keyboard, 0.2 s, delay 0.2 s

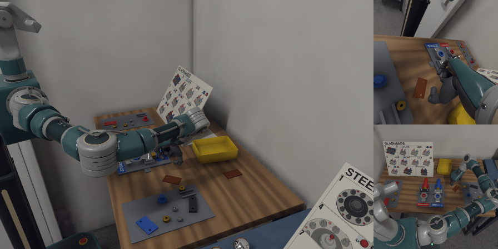R -69 576 806, 1 100 2, -86 0 52, 22, tips 16 21 106, 17 74 107, 6 44 74, -10 40 66, -22 39 59. Base. Camera 1530, 0 46 89, 100 1 0

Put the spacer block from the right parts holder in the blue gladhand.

> d21 f4 s31 q6 x2 index 0 0 1 ring 0 0 1
